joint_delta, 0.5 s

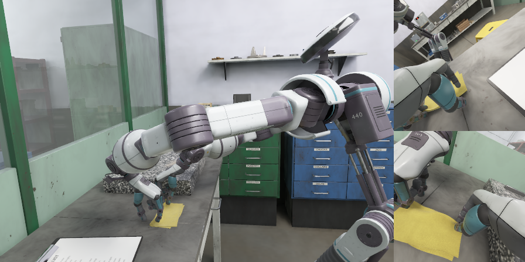R joints 92 -21 -95 72 -138 58 -117, 505 560 865, -12 14 -98, 73 69 1, 0, tips 21 47 153, 25 67 155, 9 55 81. L joints -43 90 44 87 115 -96 -145, 403 684 870, 2 -2 -100, 73 68 0, 19, tips 22 -31 153, 23 -86 154, 9 -54 88. Torso joints 473. Camera -533 1104 1401, 80 -56 -19, -58 -81 -4

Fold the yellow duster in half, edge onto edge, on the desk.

Rt501506499i501494498m500500500 L539445533574458440570503t500502500i500499500m500499505
